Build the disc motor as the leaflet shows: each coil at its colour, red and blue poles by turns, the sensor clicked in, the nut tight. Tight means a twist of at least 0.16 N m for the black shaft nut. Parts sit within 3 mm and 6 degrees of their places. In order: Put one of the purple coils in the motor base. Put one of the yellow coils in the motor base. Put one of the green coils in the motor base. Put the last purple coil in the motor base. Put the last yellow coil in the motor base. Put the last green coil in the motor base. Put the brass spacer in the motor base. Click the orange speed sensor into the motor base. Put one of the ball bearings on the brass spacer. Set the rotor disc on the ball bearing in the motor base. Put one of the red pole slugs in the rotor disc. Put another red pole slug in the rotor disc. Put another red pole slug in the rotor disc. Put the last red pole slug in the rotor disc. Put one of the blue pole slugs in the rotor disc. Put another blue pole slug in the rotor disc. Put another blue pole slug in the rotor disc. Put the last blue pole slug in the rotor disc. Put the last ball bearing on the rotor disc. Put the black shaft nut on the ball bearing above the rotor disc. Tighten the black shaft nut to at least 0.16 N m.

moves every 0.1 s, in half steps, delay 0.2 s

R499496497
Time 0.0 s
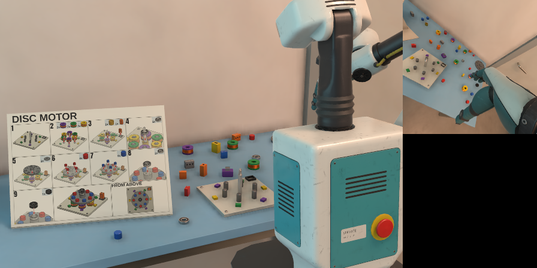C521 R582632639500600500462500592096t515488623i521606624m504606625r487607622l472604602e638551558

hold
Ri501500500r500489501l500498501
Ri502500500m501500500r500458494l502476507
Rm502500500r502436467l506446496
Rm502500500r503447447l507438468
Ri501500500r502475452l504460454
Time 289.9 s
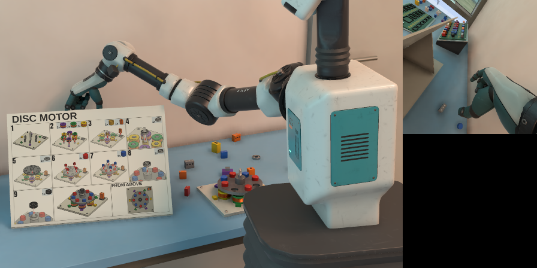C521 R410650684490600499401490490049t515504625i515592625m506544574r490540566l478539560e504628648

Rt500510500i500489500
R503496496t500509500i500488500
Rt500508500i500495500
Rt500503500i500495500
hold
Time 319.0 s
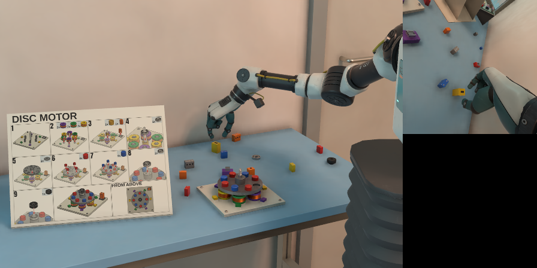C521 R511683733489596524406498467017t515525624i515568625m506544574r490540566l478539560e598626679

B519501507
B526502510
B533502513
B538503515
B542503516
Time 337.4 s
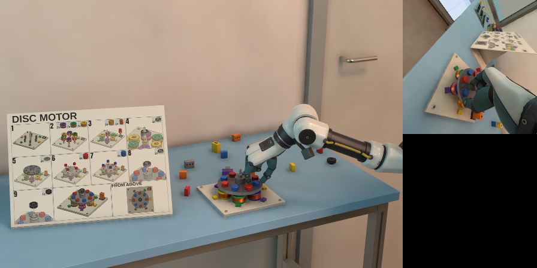C521 R536684644490594534403498477012t515528624i516565625m506545566r490541558l478540553e638659620

Rr500500503l501500503
R502490496m500500502r500500502l500500502
R503478498m500500502r500500502l500500502
R502468499m500500502r500500502l500500502
R502460499r500500502
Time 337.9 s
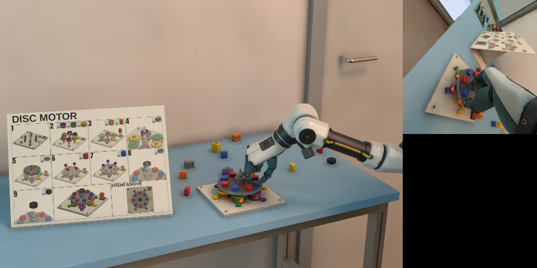C521 R536683643490594534403498477012t515528624i515567626m506542571r490540564l479539558e638659620

R500454497m500501502
R500454497
R502464499
Rm500501501
hold
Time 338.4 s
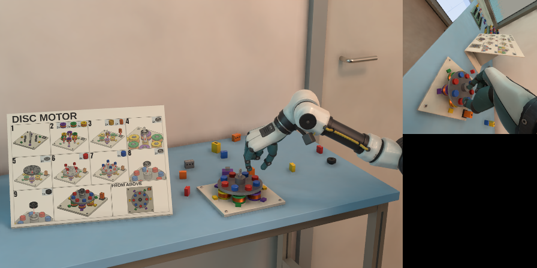C521 R536673643490594534403498476012t515528624i515567626m507543573r490540566l479539559e635657620

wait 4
Rt500498501i500502500
Rt499490502i499511501
Rt499477502i499525501
Rt500468500i500533499
Rt501469497i501526497
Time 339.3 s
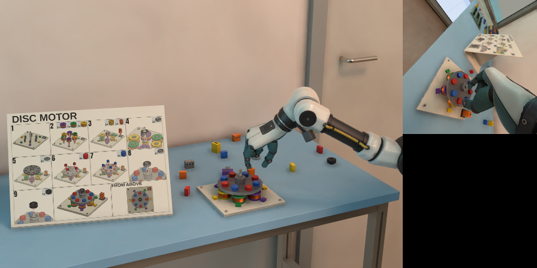C521 R536672644490594534403498477021t515523625i515573626m507544574r490540566l479539559e634657620

Ri501516497
hold
Rt500497499
hold
hold
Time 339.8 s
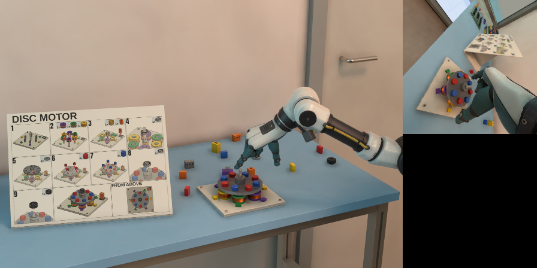C521 R536672644490594534403498477071t515488623i515605624m507544574r490540566l479539559e635657620

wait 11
R503498510496504501500t500513502i500486502
R504500527493508500500t500517500i500482499
R505502548490512503500t500516498i500484497
R506506564487516502500t500511492i500488486
R508508577481520501500t500511485i501489484
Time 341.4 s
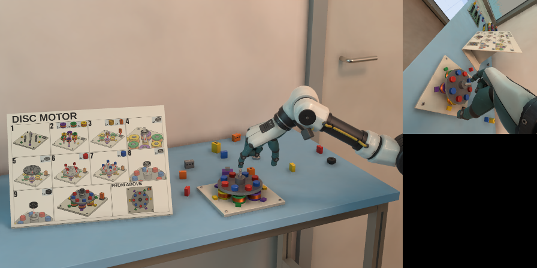C521 R536672647491595531402497480051t515501624i515590624m507544574r490540566l479539559e635657623

R510510586480522502500t500510485i501490487
R508512595478524503500t501511489i501497494
R510512603475526503500t500504496i500497499
R509510606475528503500t500504499i500497500
R512512607475528503500i500498500
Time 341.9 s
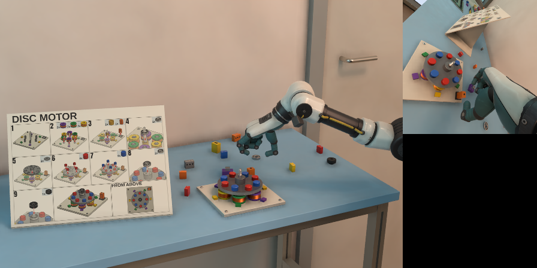C521 R538676670494599514400494501027t516518607i516576607m507544574r490540566l479539559e639654645

R511512605477526502500t501504499i501496499m500500498r500500498l500500498
R511512605477526502500t500500499i500499500m499500500r500500501l501500500
R510512603475528503500t501502499i501496499m500500499r500500499l500500499
R511512602477528502500t500499500i500499500m500500501r500500501l500500501
R509510589480524502500t500502500i500497499m500500499r500500499l500500499
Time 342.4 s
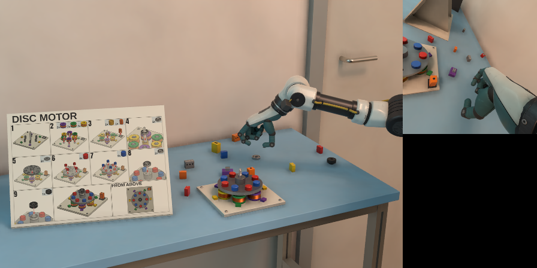C521 R540681699493599492404496528022t516521606i517572607m506544573r490540565l479539559e642644666

R509510572485520503500t500499501i499502501m500500501r500500501l500500501
R508514546491512501500
R505516521496504501500t500499500
R503510505i500501500
hold
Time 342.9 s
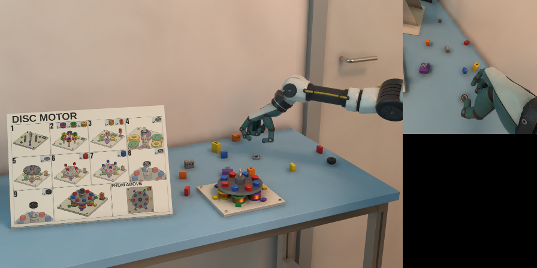C521 R542685718489597478410500544022t516521607i517572608m506544574r490540566l478539559e637634673

hold
hold
hold
R500496497
hold
hold
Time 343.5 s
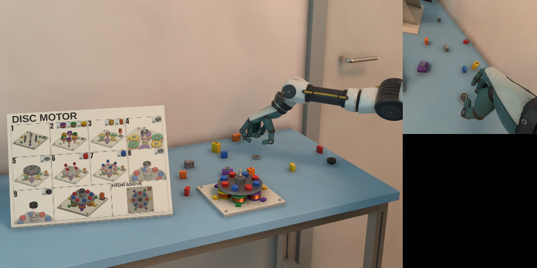C521 R542687718489597478410500544022t516521606i517573608m506544574r490540566l478539559e636634673

hold
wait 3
R503514498
R503532498
R502542496
R501542494503502500500
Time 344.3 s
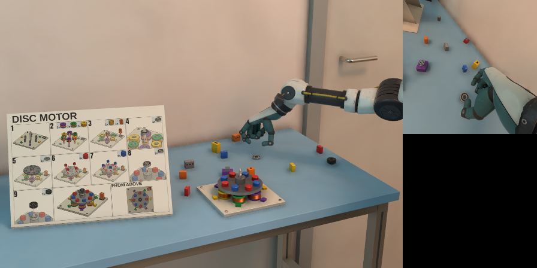C521 R542689718489597478410500544022t516521606i517573608m506544574r490540566l478539560e635634672

R502538496
R504530495
R503514498
hold
hold
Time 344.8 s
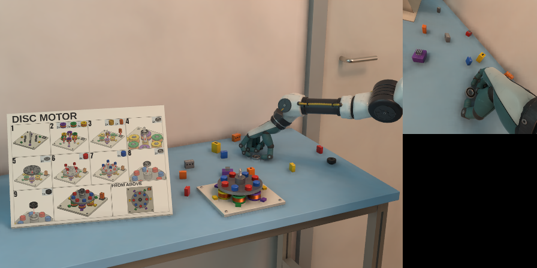C521 R542700718489597479411500545022t516521606i517573607m506544574r490540566l478539560e630634669

Rt500505500i500494500
Rt500506501i500498500
Rt500503500i500497499m500500499r500500499l501500499
Rt500505499i501496498m500500497r500500497l501500497
hold
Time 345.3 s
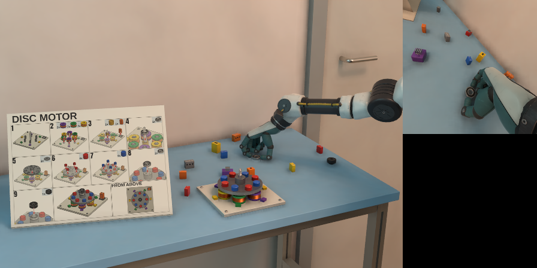C521 R542700718489597479411500545017t517525606i517569607m506544574r490540566l478539559e629633668

Rm500500497r500500497
Rt500503500i500497500m500500497r500500497l501501497
Rt500503500m500500497
R503496498t500504500i500496500m500500497r500500497
Rt501505499m500500497r500500497l500500498
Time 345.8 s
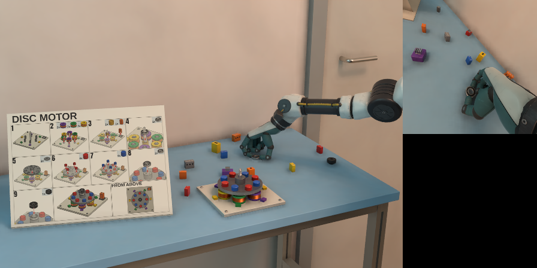C521 R542700718489597479411500545013t517527605i518566606m506544570r490540562l479540555e629633668

R502496496i501495499m500500497l500500498
Rm500500497r500501497l500500498
Rt500505499m500500497l500501498
hold
Rt500502499i500498499m500501500r500500501l500501500
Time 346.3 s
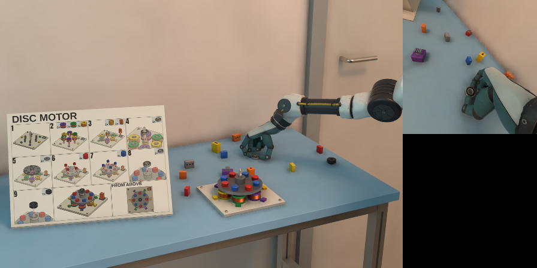C521 R542700718489597479411500545012t518528606i518566607m506544565r490540558l479540552e629633668

Rt500499500i500501500m500500502r500499501l500499501
Rt500497501i500503500l500499501
Rt500495500i500504500
Rt499493501i499506500m500500503r500500502l500500502
Rt499493501i499504500m500500505r500500504l500499504
Rt498494501m500500506r500499504l500499503
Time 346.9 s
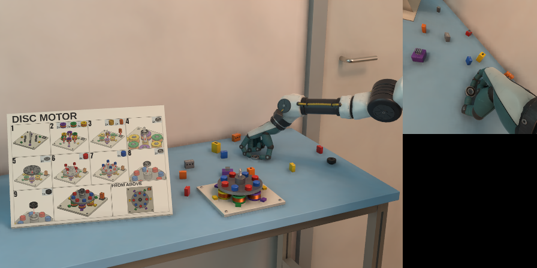C521 R542700718489597479411500545016t518526606i518569607m506544566r491540558l478540552e629633668

Rt499495501m500500505r500500502l500500502
Rt499497501m500500504r500500502l501500502
Rr500500502
hold
Rr500500502l500500502
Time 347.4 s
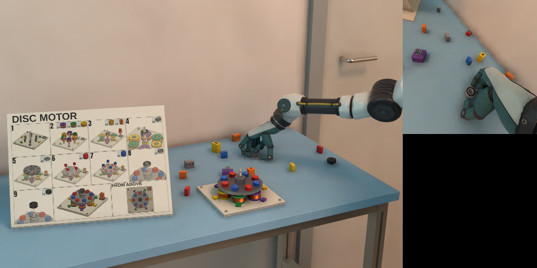C521 R542700718489597479411500545024t517519606i517573607m506544574r491540563l479539557e629633668

Rt499499500
R505488497t499500500
R505472497r499501501l500500501
R504452499t500501500
R504442499t501502500
R505446497498498501500
R504458495
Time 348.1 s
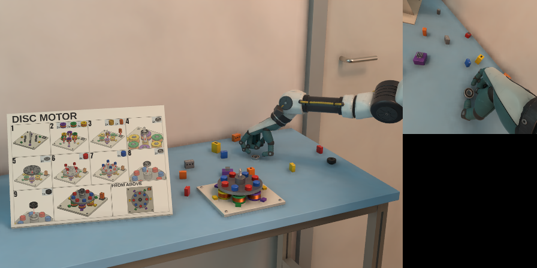C521 R542695718489597479411500545024t516519606i517573607m506544574r490540566l479539559e633635670

R503476498
R500488497
R500492497
hold
hold
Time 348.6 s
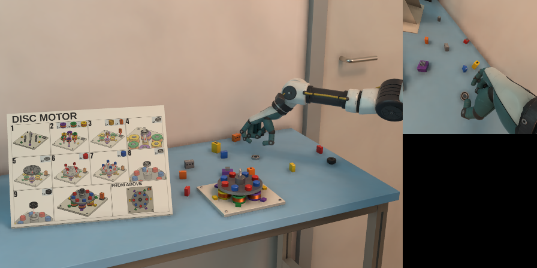C521 R542687718489597478410500544023t517521606i517573607m506544574r490540566l479539560e636634673

hold
hold
R503496498
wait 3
R502512499
R499532498
R498542497
R498542497
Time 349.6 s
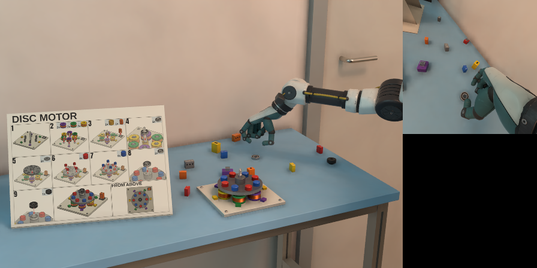C521 R542688718489597478410500544023t517521606i517573607m506544574r490540566l479539560e636634672

R499536498
R502530496
R505514497
R505502497
hold
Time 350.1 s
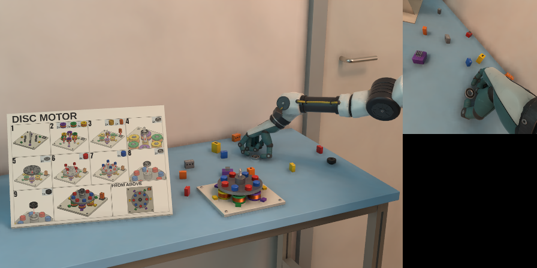C521 R541700718489597478410500544023t517521606i517573607m506544574r490540566l479539560e628632668

Rt500505501i501495501
Rt500506501i500498500
Rt499503500i500497499m500500499r500500499l500500499
Rt500505499i501496498m500500497r500500497l501500497
hold
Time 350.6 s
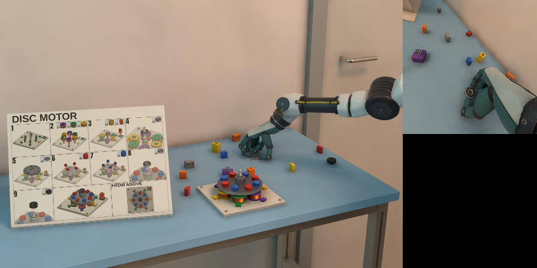C521 R541700718489597478410500544019t517523606i517570608m506544574r490540566l479539560e628632668

Rm500500497r500500497l501501497
Rt500503500i500497500m500500497r500500497l501500497
Rt500503500i500497500m500500497
Rt500504500i500496500m500500497r500500497l500500498
Rt500504499i500496499m500500497r500501497l500500498
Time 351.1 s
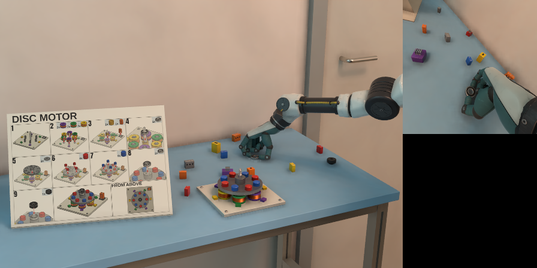C521 R541700718489597478410500544013t518527605i518567606m506544570r490540562l479540556e628632668

Rt500505499i500495499m500500497l500500498
Rm500500497r500501498l500501498
Ri501495499m500500497r500501498
R502494496m500501498l500501499
R502472496
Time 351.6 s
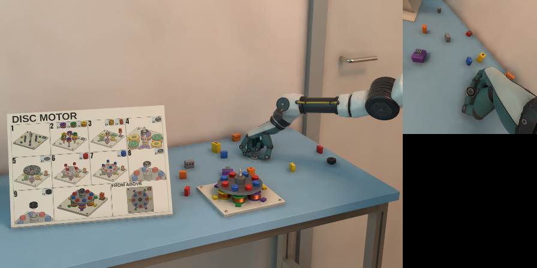C521 R541700718489597478410500544013t517528606i517566607m506544565r490541558l479540553e628632668

R501446492t500504499m500501499r500501499l500501499
R498420477t500502499i500498499l500501500
R495412459t500503499i500497499m500500501r500501500
R490424434t500504499
R483444417i501496498m500500501
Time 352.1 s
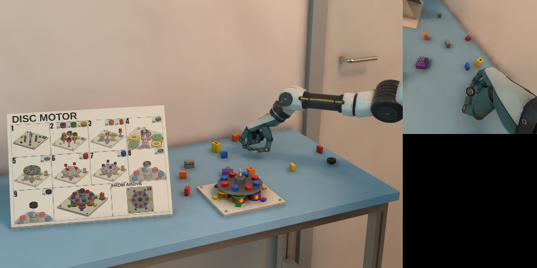C521 R541691716489597479410500544013t517528606i518566608m506545563r490542556l478541551e634635671

R478464403t501505498i501495498
R477476401m500500499r499501499
R478480400t501506498i501494498l500500499
R479480397t500506498
R479482397
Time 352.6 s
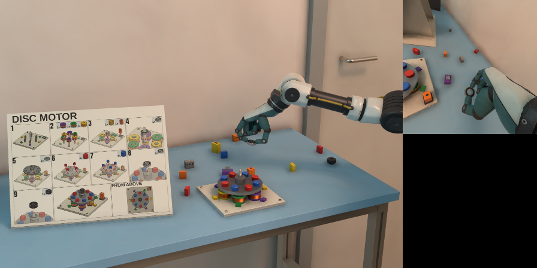C521 R536678695489597479410500545013t518528606i518566607m506545564r490543557l478542552e638642665

R477482399500500500500t500505498i501495498
R477482401i500496498
R478482400t500504498l501500501
R481484411t500503499i500497499m500500502r500499502l501499502
R484488423m500499503r500499503
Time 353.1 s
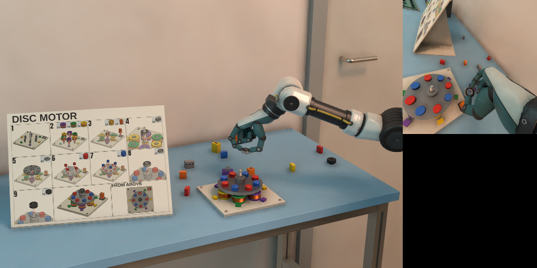C521 R529674668489597479411500545013t517528607i518566608m506545563r489543556l478542551e632649648

R486496436m500499503l501499502
R489508446499500498500m500500502r500499502l501500502
R495520469
R499526488500500500500
R502518499
